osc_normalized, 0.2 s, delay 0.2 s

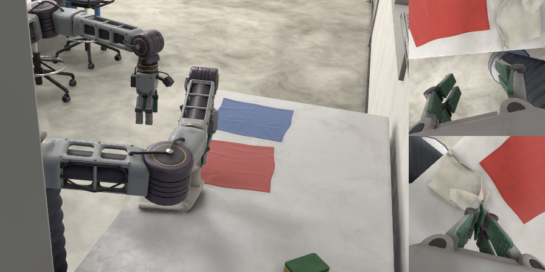R 602 -116 142, -1 -1 -100, 100 -10 -1, 2. L 544 128 179, -1 0 -100, -55 -84 0, 84. Camera -47 -1269 889, 44 77 -46, 88 -47 5

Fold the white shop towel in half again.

[0.106, -0.053, -0.041, -0.009, -0.001, 0.411, 0.96, -0.050, -0.145, -0.073, 0.002, 0.002, -0.010, -0.24]
